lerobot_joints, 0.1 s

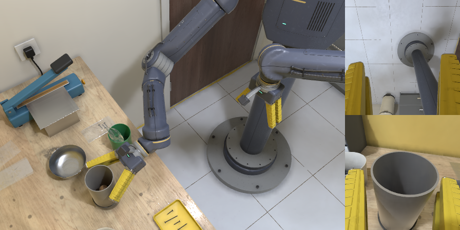R joints 38 37 -35 83 142 72 50, 803 -506 124, 80 -54 -26, -56 -83 0, 110. L joints 109 5 -107 110 -100 83 -135, 439 -85 214, 0 0 -100, -51 -86 0, 110. Camera 1137 -160 1140, -54 -17 -83, -30 95 0
{"right_j1.pos": 38.2, "right_j2.pos": 36.8, "right_j3.pos": -34.9, "right_j4.pos": 83.0, "right_j5.pos": 141.6, "right_j6.pos": 72.0, "right_j7.pos": 50.1, "right_grip.pos": 100, "left_j1.pos": 109.4, "left_j2.pos": 4.5, "left_j3.pos": -106.8, "left_j4.pos": 109.6, "left_j5.pos": -99.7, "left_j6.pos": 82.8, "left_j7.pos": -134.7, "left_grip.pos": 100}

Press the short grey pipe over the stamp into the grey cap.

{"right_j1.pos": 38.0, "right_j2.pos": 37.0, "right_j3.pos": -34.9, "right_j4.pos": 83.7, "right_j5.pos": 141.5, "right_j6.pos": 72.6, "right_j7.pos": 49.9, "right_grip.pos": 100, "left_j1.pos": 109.4, "left_j2.pos": 4.5, "left_j3.pos": -106.8, "left_j4.pos": 109.6, "left_j5.pos": -99.7, "left_j6.pos": 82.8, "left_j7.pos": -134.7, "left_grip.pos": 100}
